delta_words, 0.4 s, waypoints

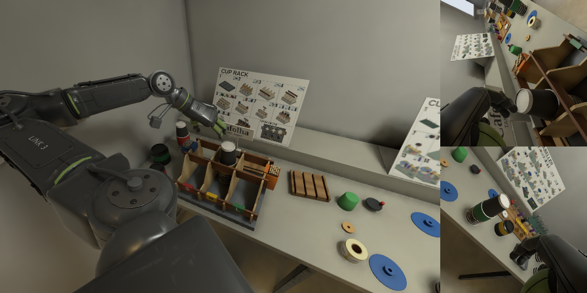R 527 302 -206, 30 94 -17, 50 0 87, 71, tips 15 4 125, 24 90 126, 6 90 126, -9 40 66, -22 39 60. L -38 362 478, 14 91 40, -95 1 32, 74, tips 15 -2 124, 24 -90 126, 6 -91 125, -10 -40 66, -22 -39 60. Base. Head 55 42. Camera 614, 0 67 74, 100 0 0

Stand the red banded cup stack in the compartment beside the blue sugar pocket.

R right 0 open 1t499499500m500500500l501500500 L left 101 down 6 away 72 ccw 15 close 1t500500500i500500500m500500500r500500500l500500499 B500500500
